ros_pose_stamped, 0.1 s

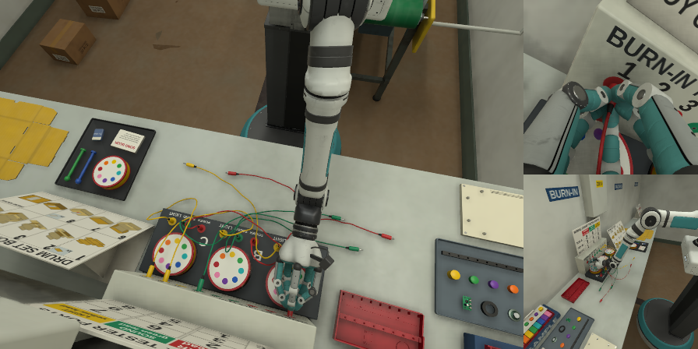R 827 152 125, 96 2 -28, -9 -92 -38, 6, tips 0 -10 146, 11 -3 147, 6 9 147, -7 9 147, -10 -3 147. Base. Camera 808 116 819, -37 -15 -92, -24 97 -6
pose: {position: {x: 0.8266, y: 0.1519, z: 0.1254}, orientation: {x: -0.784, y: 0.154, z: -0.588, w: 0.129}}
gripper: {position: 0.0057}
thumb: {thumb_x: 0.0000, thumb_y: -0.0103, thumb_z: 0.1461}
index: {index_x: 0.0108, index_y: -0.0034, index_z: 0.1467}
middle: {middle_x: 0.0062, middle_y: 0.0093, middle_z: 0.1467}
ring: {ring_x: -0.0066, ring_y: 0.0089, ring_z: 0.1465}
little: {little_x: -0.0100, little_y: -0.0029, little_z: 0.1467}
base: {forward: 0.0000, left: 0.0000, turn_left: 0.000}

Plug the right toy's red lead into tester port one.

pose: {position: {x: 0.8308, y: 0.1522, z: 0.1266}, orientation: {x: -0.785, y: 0.154, z: -0.587, w: 0.129}}
gripper: {position: 0.0327}
thumb: {thumb_x: 0.0000, thumb_y: 0.0177, thumb_z: 0.1241}
index: {index_x: -0.0282, index_y: 0.0096, index_z: 0.1097}
middle: {middle_x: -0.0178, middle_y: -0.0237, middle_z: 0.1097}
ring: {ring_x: 0.0174, ring_y: -0.0231, ring_z: 0.1105}
little: {little_x: 0.0280, little_y: 0.0091, little_z: 0.1097}
base: {forward: 0.0001, left: 0.0001, turn_left: 0.000}
